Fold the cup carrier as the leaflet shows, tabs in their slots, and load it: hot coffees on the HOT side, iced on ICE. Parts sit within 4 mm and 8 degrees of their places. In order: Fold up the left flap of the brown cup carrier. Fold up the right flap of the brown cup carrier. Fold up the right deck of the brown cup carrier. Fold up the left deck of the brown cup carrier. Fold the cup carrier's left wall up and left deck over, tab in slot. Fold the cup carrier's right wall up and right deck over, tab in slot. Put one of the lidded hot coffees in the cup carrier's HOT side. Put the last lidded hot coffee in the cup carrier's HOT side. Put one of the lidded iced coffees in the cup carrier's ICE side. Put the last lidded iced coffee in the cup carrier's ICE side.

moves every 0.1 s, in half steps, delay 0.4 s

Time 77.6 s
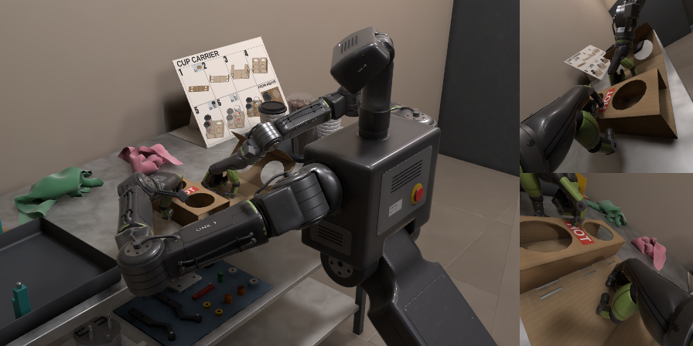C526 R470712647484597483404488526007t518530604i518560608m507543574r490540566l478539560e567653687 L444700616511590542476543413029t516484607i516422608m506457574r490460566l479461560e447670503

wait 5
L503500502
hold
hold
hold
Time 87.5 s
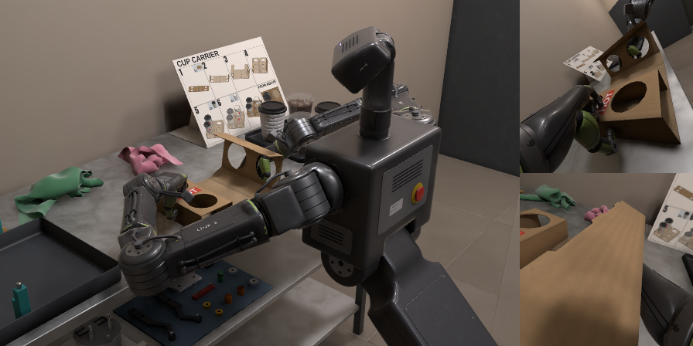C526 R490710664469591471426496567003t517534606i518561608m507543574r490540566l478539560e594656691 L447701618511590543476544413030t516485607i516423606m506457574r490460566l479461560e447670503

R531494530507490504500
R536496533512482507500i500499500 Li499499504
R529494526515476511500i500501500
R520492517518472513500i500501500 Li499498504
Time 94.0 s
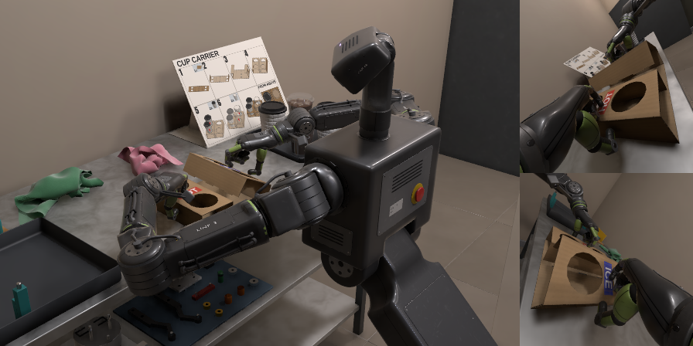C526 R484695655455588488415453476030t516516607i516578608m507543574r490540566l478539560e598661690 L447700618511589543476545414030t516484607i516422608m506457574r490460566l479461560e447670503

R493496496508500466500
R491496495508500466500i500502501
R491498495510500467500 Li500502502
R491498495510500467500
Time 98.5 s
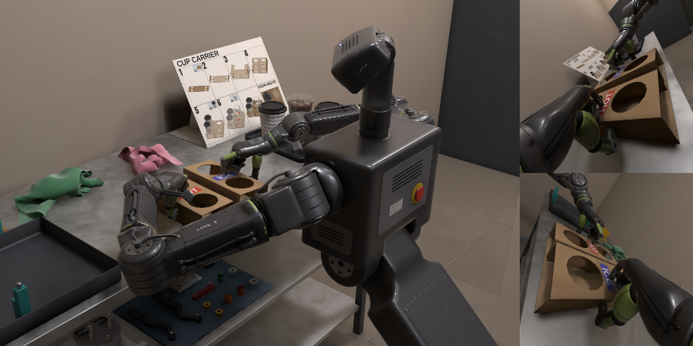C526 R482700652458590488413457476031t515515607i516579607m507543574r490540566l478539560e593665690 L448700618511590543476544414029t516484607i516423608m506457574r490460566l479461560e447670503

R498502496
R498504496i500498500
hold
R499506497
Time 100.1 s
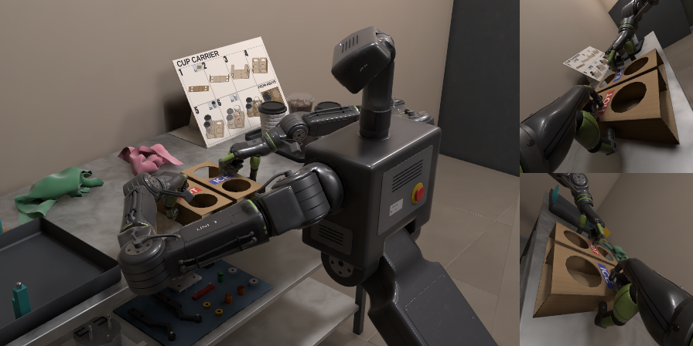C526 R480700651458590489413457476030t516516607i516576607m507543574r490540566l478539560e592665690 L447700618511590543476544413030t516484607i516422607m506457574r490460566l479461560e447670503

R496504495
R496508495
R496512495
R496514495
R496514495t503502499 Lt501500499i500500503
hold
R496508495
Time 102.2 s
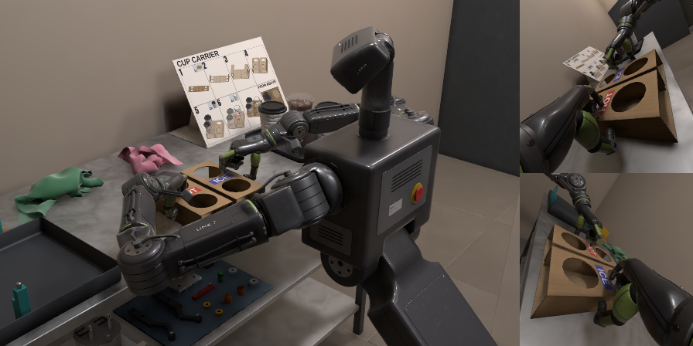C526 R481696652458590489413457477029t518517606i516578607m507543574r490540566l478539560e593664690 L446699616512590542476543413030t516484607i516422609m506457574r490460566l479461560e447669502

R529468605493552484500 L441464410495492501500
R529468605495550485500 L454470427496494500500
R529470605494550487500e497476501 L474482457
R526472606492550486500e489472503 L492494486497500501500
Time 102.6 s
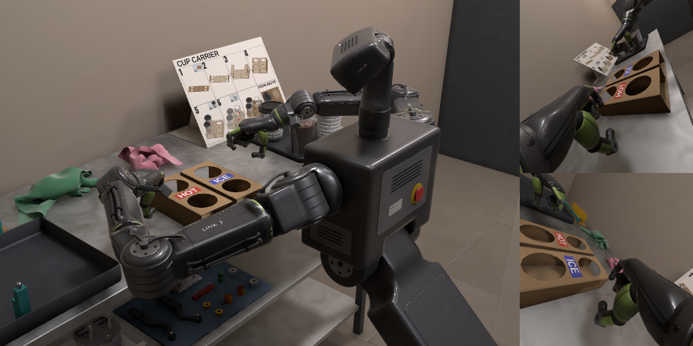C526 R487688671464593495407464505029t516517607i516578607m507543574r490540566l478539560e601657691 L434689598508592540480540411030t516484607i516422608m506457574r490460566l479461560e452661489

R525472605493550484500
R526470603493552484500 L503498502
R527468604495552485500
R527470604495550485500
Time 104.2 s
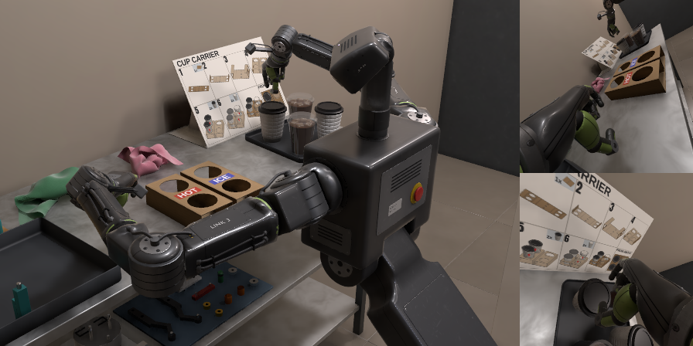C526 R507668745500600500474500596030t516516607i516578607m507543574r490540566l478539560e581640690 L423683582506593537484537409030t516484607i516422608m506457574r490460566l479461560e456655482

Rt499457499i505540497m498577530r494565545l494541545
Rt496464489m499575509r498586522l489578524
Rt497479487i503513494r501561501l489575497
Rt499492492r503526492l495544482
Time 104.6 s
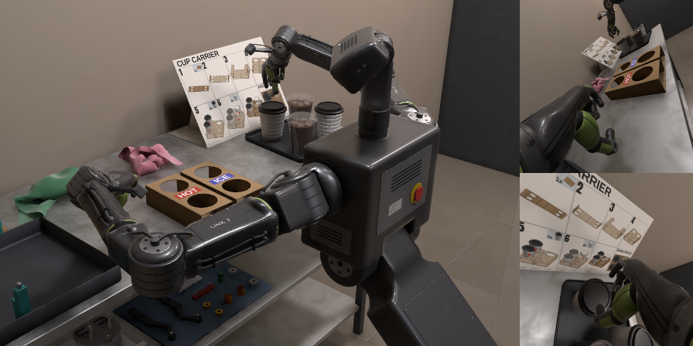C526 R507668745500600500473500596050t517506616i516593614m505548590r490540575l479538563e581640690 L423683582506593537484537409030t516484607i516422608m506457574r490460566l479461560e456655482

Rr501512494l502514488
R503502499t501504504i500495505m500493506r500499503l504499501
R507524500t500512510i500488510m500487510r500493507l504494506
R510548499t500512509r500490508
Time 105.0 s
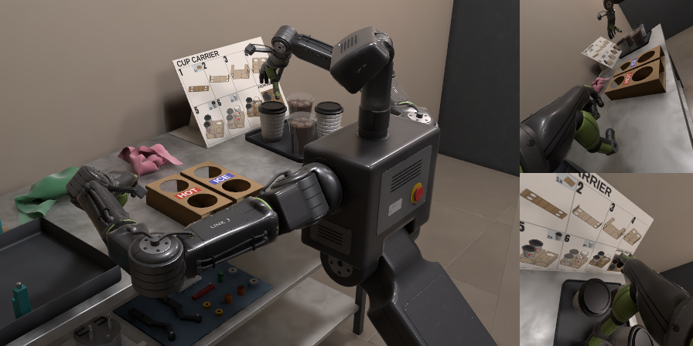C526 R507668745500600500473500596096t514466609i521627608m504627611r487619611l469608599e581640690 L423683582506593537484537409030t516484607i516422608m506457574r490460566l479461560e456655482

R507560500t500509506i500495504m500494504r500495504l501498503
R504558500t500499499i500497502m500498501r500498502l500499501
R503536499t500497498i500498502
Rt500498499
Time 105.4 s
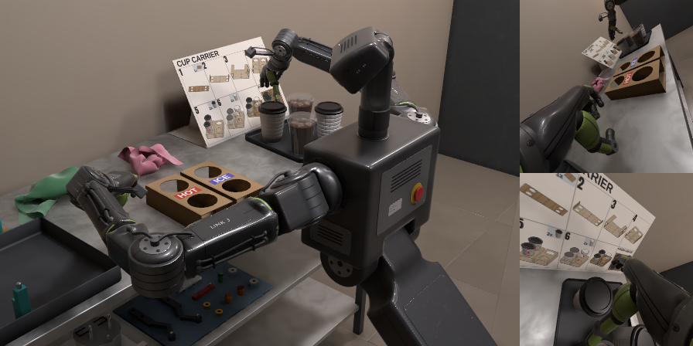C526 R507672745500600500473500596096t515471613i521622614m504621616r488621613l471617593e582641690 L423683582506593537484537409030t516484607i516422608m506457574r490460566l479461560e456655482

Rt500501501i500499501
Rt500504502
R503498499i500497501m500498501
Rt500500501i500500499m500499501
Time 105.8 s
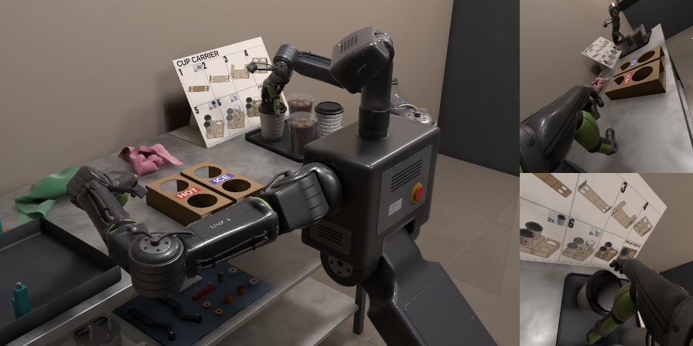C526 R508682745500600500473500596096t515474615i521618617m504618618r488618615l472613596e584647691 L423683582506593537484537409030t516484607i516422608m506457574r490460566l479461560e456655482

R504498500t500500501i500501499
R505498499i500502499
Rt500501500
hold
hold
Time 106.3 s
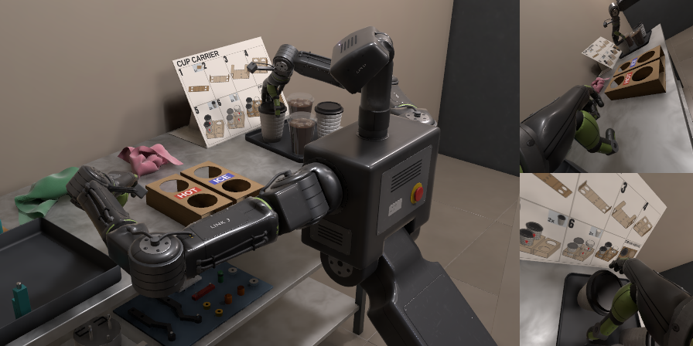C526 R508682745500600500473500596096t515477617i521615618m504616619r488618616l472613596e584647691 L423683582506593537484537409030t516484607i516422608m506457574r490460566l479461560e456655482

Rt500505503i500496503m500495503r500494504l500489508
hold
Ri500495503m500495503r500494504
Ri500494504m500495503r499493503l500496502
Rt500506503i500494503m500495503r499493502l500496502
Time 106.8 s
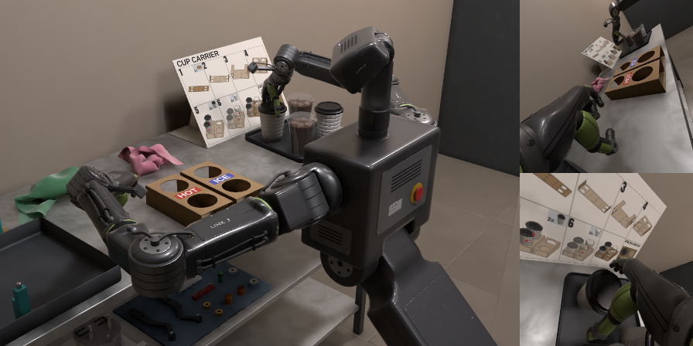C526 R508682745500600500473500596096t515477617i521617617m504617619r488618616l472613596e585647691 L423683582506593537484537409030t516484607i516422608m506457574r490460566l479461560e456655482

Ri500493503m500495502r500493501l500495502
Rt500505502i500492503m500495501l500495502
Rt500506502i500499500m500495500r500494500l500495502
Rm500494500r500494500l499494501
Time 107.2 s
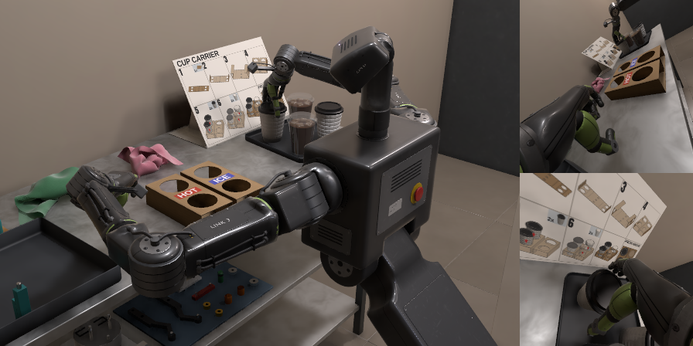C526 R508682745500600500473500596096t515482620i521612621m504611623r488610620l472600604e585647691 L423683582506593537484537409030t516484607i516422608m506457574r490460566l479461560e456655482

Rm500494500r500494500l499495501
Rt500506500m500494500r500494500l499497500
Rt500506500m500499500r500494500l499501499
Rt500502500i500502499m500499500r500499500l499505498
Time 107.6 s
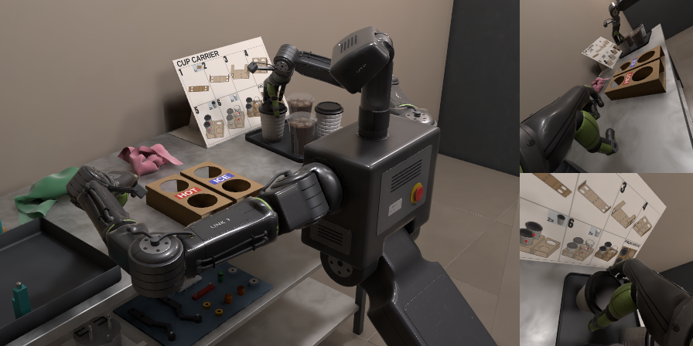C526 R508682745500600500473500596096t515489623i521603625m504604625r488602621l473591609e585647691 L423683582506593537484537409030t516484607i516422608m506457574r490460566l479461560e456655482

Rt500510503i500496502m500496501r500501500l499515495
Rt500522504i500490503m500492501
Rt501532503i500486503m500490501r500499500
Rm501489500r500497501
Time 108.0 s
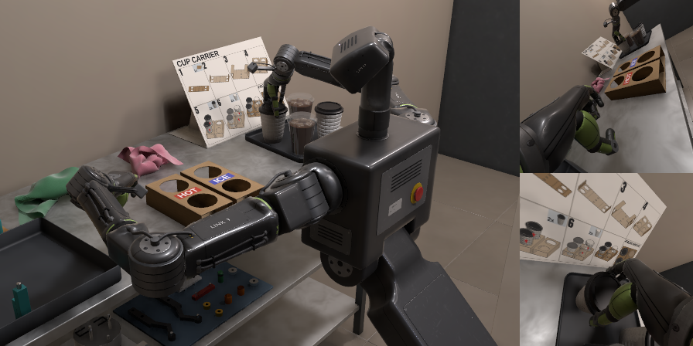C526 R508682745500600500473500596093t515494624i521602625m504600625r488595621l473582611e585647691 L423683582506593537484537409030t516484607i516422608m506457574r490460566l479461560e456655482

Rt500529501
Rr500496501
Rr500495500
Rm500488500
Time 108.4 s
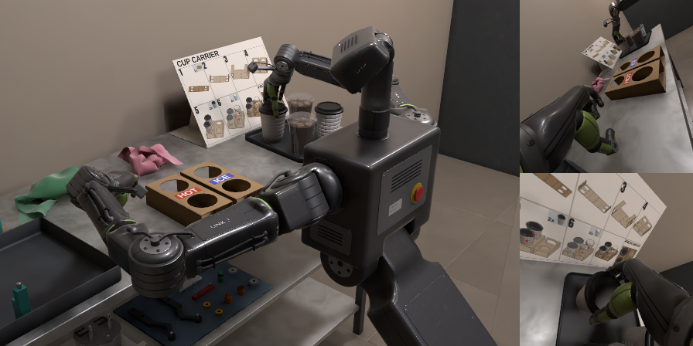C526 R508682745500600500473500596090t515496625i521600626m504600625r487596621l472595607e585647691 L423683582506593537484537409030t516484607i516422608m506457574r490460566l479461560e456655482

R503488499
R503468499r501498500
R497440494
R493414480
R487412455500496500500e488456493
R478430430500492500500
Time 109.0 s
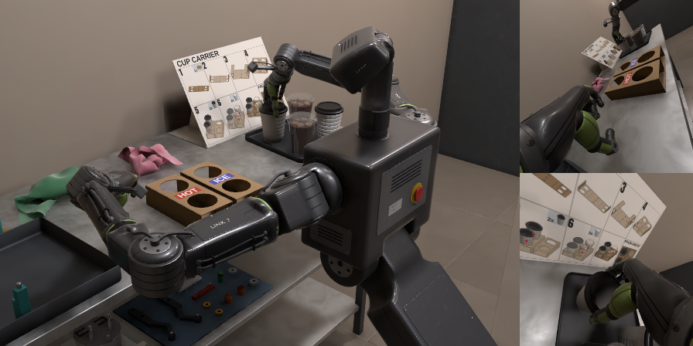C526 R508681745501600500473500596089t515496625i521600626m503600625r487595621l472596607e585646691 L423683582506593537484537409030t516484607i516422608m506457574r490460566l479461560e456655482

R471456411500490500500
R467480402500488500500
R467492398500488500500
R467496398500488500500
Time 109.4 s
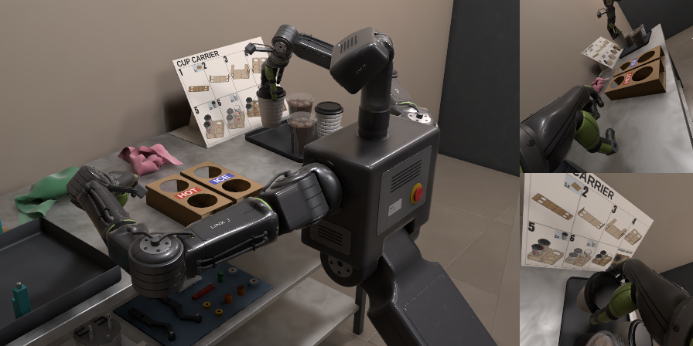C526 R506665738500600500472500596089t515497625i521600626m503600625r487596621l472596607e583640690 L423683582506593537484537409030t516484607i516422608m506457574r490460566l479461560e456655482

R467496398498488499500e475490495
R466498399498488499500e472488493
R466498399500488500500e466490492
R466498399500490500500t499528501i498487502m501488500r501497501
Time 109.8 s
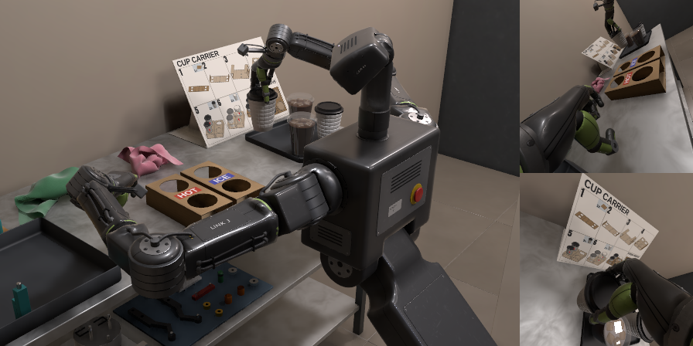C526 R498661717500600501463499593089t515497625i521600626m503600625r487596621l472596607e581637689 L423683582506593537484537409030t516484607i516422608m506457574r490460566l479461560e456655482

R464496398497490501500
R466498399497488501500
R468498400500488500500t498527501r501495500
R468496400500488500500e443486474
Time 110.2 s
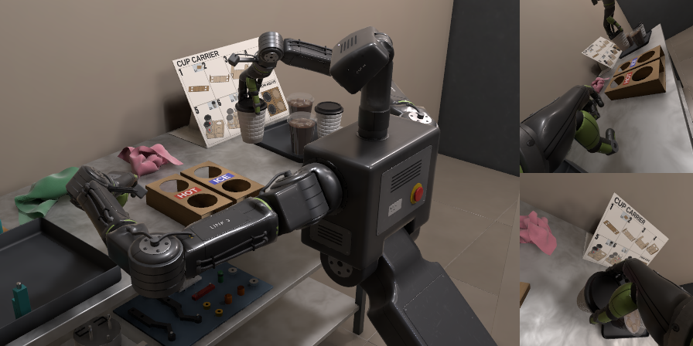C526 R490661695500600501455499589089t515497625i521600626m503600625r487596621l472596607e575636688 L423683582506593537484537409030t516484607i516422608m506457574r490460566l479461560e456655482

R466494399500488500500e446470469
R466494399500488500500e448462463
R467496398498488499500e444470458
R468496400498488499500e442482457
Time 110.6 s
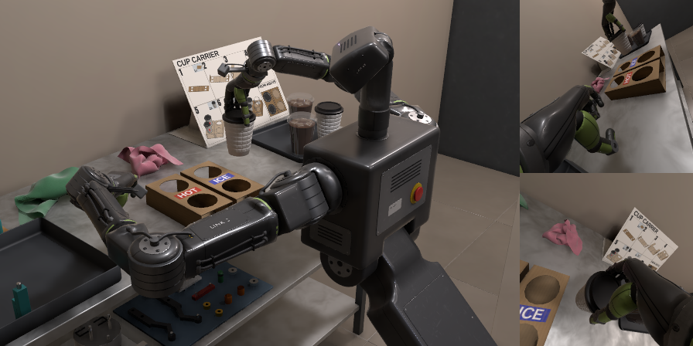C526 R483662675500600500449500586089t515497625i521600626m504600625r488596622l472596607e564634684 L423683582506593537484537409030t516484607i516422608m506457574r490460566l479461560e456655482

R469496403499488502500r500497500e446470450
R470496401499490502500e449466445
R468494400500490500500e445478440
R468494400500488500500e444490437
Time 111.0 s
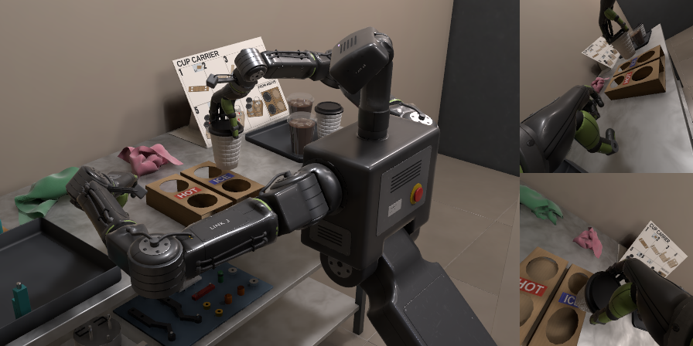C526 R474661649501600500440500580089t515496625i521599626m504600625r488595622l472596607e552628676 L423683582506593537484537409030t516484607i516422608m506457574r490460566l479461560e456655482

R472500409499488502500e452492440
R479510425499492502500e466486448
R487510451499494502500e481482461
Re492490482
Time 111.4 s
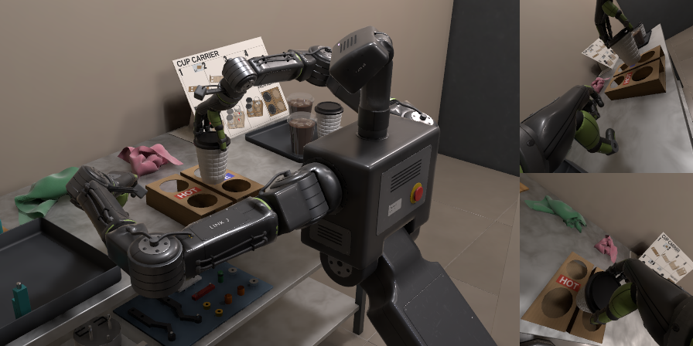C526 R466661627501600500434500575089t514496625i521599626m504600625r487596621l472596607e539622664 L423683582506593537484537409030t516484607i516422608m506457574r490460566l479461560e456655482

R503498499500500500500
R503496502
hold
R502506501e499496497
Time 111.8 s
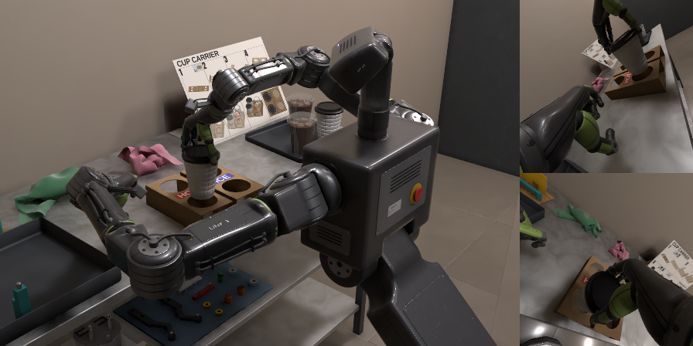C526 R462663613500600500429500571089t514496625i521599626m504600625r487596621l472596607e532620653 L423683582506593537484537409030t516484607i516422608m506457574r490460566l479461560e456655482

R502522504e500498500
R502536504e498510503
R502542504e494520503
R502546501e492522502
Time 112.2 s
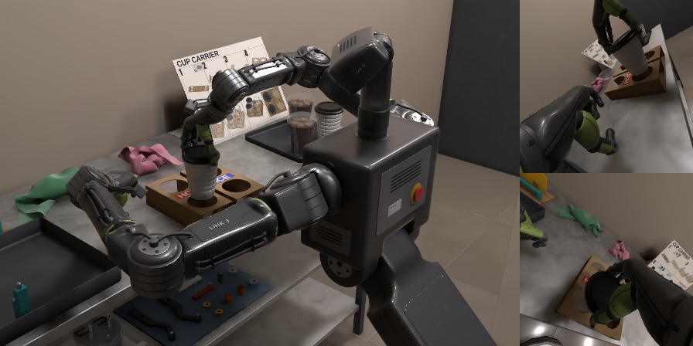C526 R462664613500600500429500571089t514496625i521599626m504600625r487596621l472596607e532619653 L423683582506593537484537409030t516484607i516422608m506457574r490460566l479461560e456655482

R503548499
R504542498
R503534499
R503520499
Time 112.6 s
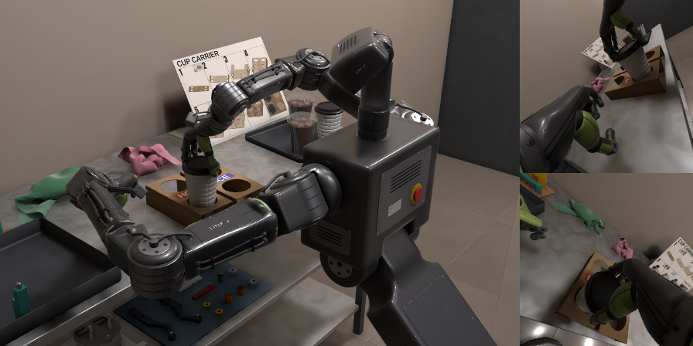C526 R461673614500600500430500571089t514496625i521599626m504600625r487596621l472596607e531621654 L423683582506593537484537409030t516484607i516422608m506457574r490460566l479461560e456655482

hold
hold
hold
R503502502t500514502i499494502m501494501r501498500l500501500
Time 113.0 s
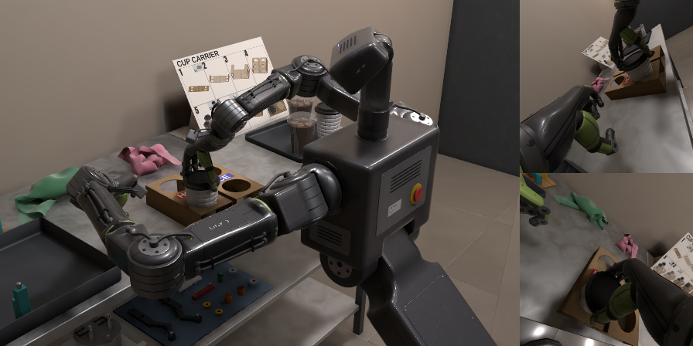C526 R461682614500600500430500571089t514496625i521599626m504600625r487596621l472596607e530626655 L423683582506593537484537409030t516484607i516422608m506457574r490460566l479461560e456655482

Rt499500500i500499500m500499500r500499500l500501500
R503500502t500498500i500502500m500502500r500502500l500502499
Rt500497499i500503499m500504500r500504500l500503499
Rt500493497i500511495m500511497r500512498l500511494
Rt499482491i500518490m500516493r500520494l500515491
Rt500484492i500512493m500512494r500515495
Rt500490495r500510496
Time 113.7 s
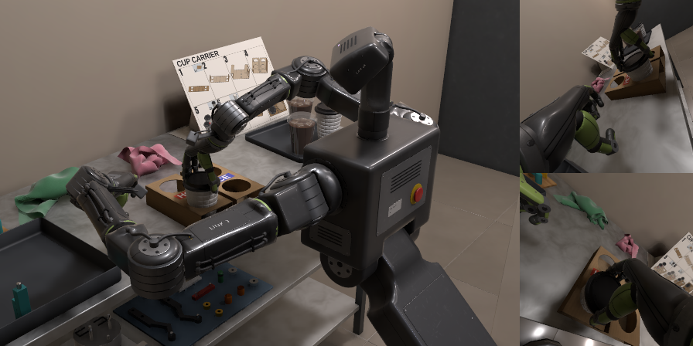C526 R461682614500600500429500571092t515494625i521601626m504601625r487596621l472597606e530627655 L423683582506593537484537409030t516484607i516422608m506457574r490460566l479461560e456655482

Rt501498499l500504497
Rl499504497
hold
R503498499
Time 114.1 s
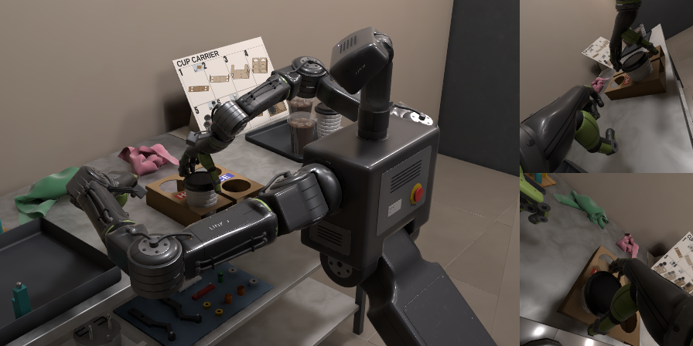C526 R461683614500600500430500571096t514479618i521616618m504616620r487614617l472610599e530627655 L423683582506593537484537409030t516484607i516422608m506457574r490460566l479461560e456655482

hold
hold
R503480499
R503452499
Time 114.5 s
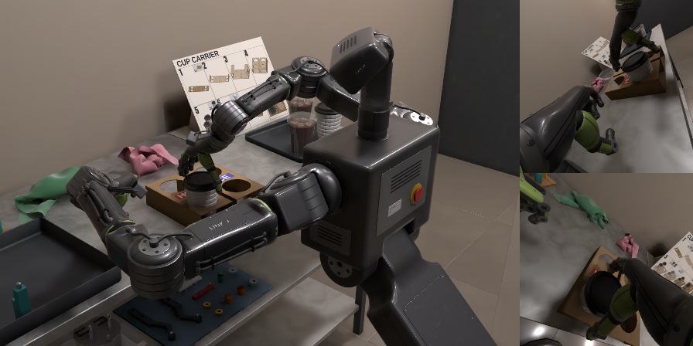C526 R461683614500600500430500571096t515477617i521616617m504617619r487618615l472614596e530627655 L423683582506593537484537409030t516484607i516422608m506457574r490460566l479461560e456655482

R513438517500502500500
R533444542500506500500e535468527
R554462571499510502500e553476552
R569480591500514500500e567490567
R575492602500514500500e577500570
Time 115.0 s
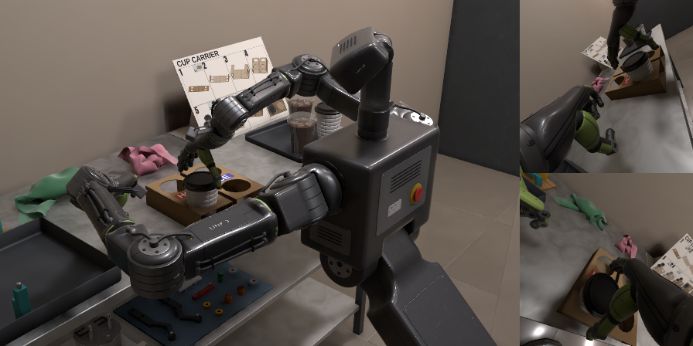C526 R461678614500600500429500571096t515477617i521616617m504617619r487618615l471614595e530625654 L423683582506593537484537409030t516484607i516422608m506457574r490460566l479461560e456655482

R577498603500514500500e584504567
R575498602501516498500e588508563
R575496602501516498500e592510553
R575496602500514500500e596512546
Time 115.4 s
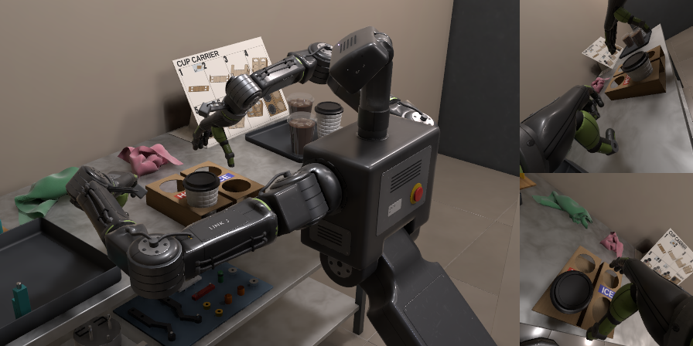C526 R472669628500600500435500576096t515477617i521616617m504617619r487618615l471614595e542620665 L423683582506593537484537409030t516484607i516422608m506457574r490460566l479461560e456655482

R574496603500514500500e597518540
R574498603501516498500e595520532
R574500603501516498500e597520524
R575496602500514500500e598520515
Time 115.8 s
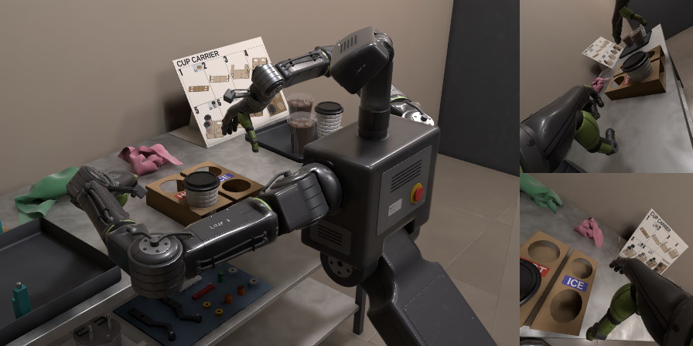C526 R488669651500600500444500583096t515477617i521616617m504617619r487618615l471614595e562622679 L423683582506593537484537409030t516484607i516422608m506457574r490460566l479461560e456655482

R577494603500514500500
R577496603501516498500
R577496603501516498500
R576498600500516500500
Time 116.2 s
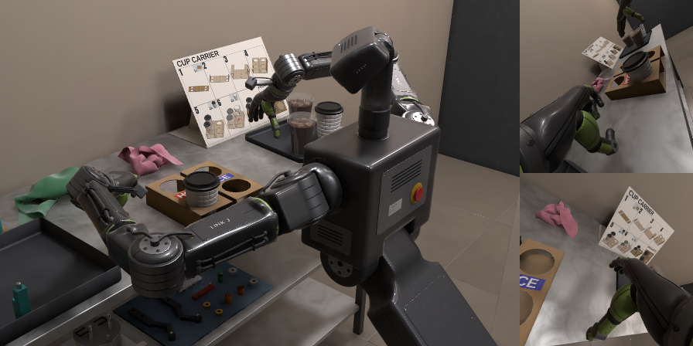C526 R504669674500600500454500589096t515477617i521616617m504617619r487618615l471614595e584626687 L423683582506593537484537409030t516484607i516422608m506457574r490460566l479461560e456655482

R574498599502516501500e569518489
R573498601502514501500
R573496601500514500500
R575498602500516500500
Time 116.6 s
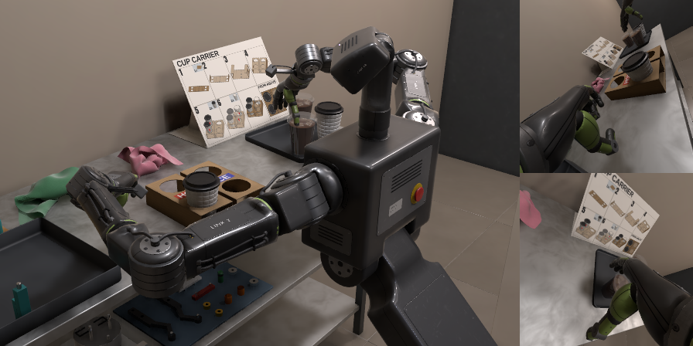C526 R520669697500600500464500593096t515477617i521616617m504617619r487618615l471614595e604632688 L423683582506593537484537409030t516484607i516422608m506457574r490460566l479461560e456655482

R575498602503516499500
R572498595503514499500
R560494584500512500500
R541494556500510500500e506498497
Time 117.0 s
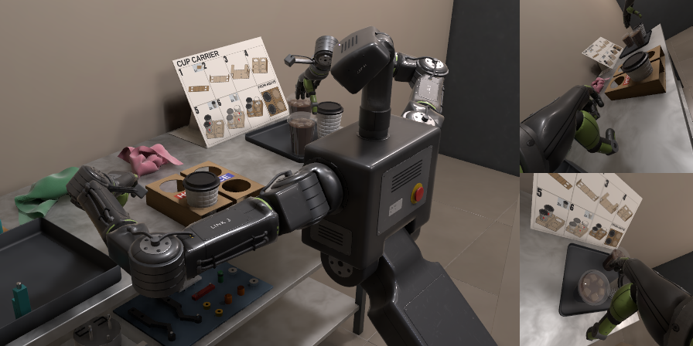C526 R536668719500600499475500597096t515477617i521616617m504617619r487618615l471614595e617637686 L423683582506593537484537409030t516484607i516422608m506457574r490460566l479461560e456655482

R518496524e504494498
hold
R499498497
hold
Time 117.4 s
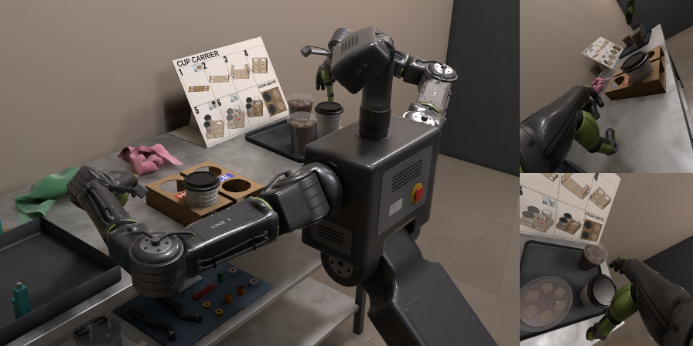C526 R551668740500600499485501599096t515477617i521616617m504617619r487618615l471614595e622640685 L423683582506593537484537409030t516484607i516422608m506457574r490460566l479461560e456655482

hold
hold
R499498497
hold
